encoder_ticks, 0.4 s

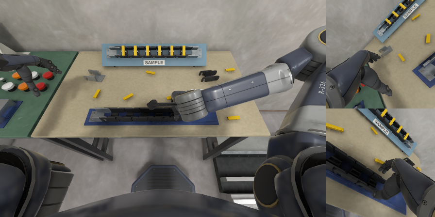R joints 24 101 -104 126 54 -81 108, 385 -52 908, 0 0 -100, 100 1 0, 65, tips 14 7 124, 24 86 125, 6 86 125, -10 41 64, -22 40 57. L joints 85 73 -52 97 80 -91 -8, 434 439 1031, 0 0 -100, -98 18 0, 96, tips 15 12 123, 21 -106 124, 4 -106 125, -13 -107 122, -28 -104 102. Torso joints 527. Base. Head 0 58. Camera 102 2 1374, 53 0 -85, 0 -100 0
2322,3193,861,3479,2659,1121,3282,65,14,7,124,24,86,125,6,86,125,-10,41,64,-22,40,57,3012,2882,1456,3149,2954,1007,1961,96,15,12,123,21,-106,124,4,-106,125,-13,-107,122,-28,-104,102,527,0,0,2048,2049,2708

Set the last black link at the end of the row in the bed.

2513,3211,924,3401,2714,1253,3027,65,15,7,124,24,86,125,6,86,125,-10,41,65,-22,40,58,3012,2879,1454,3149,2952,1009,1960,96,15,12,123,21,-106,124,4,-106,125,-13,-107,122,-28,-104,102,529,0,0,2048,2047,2707
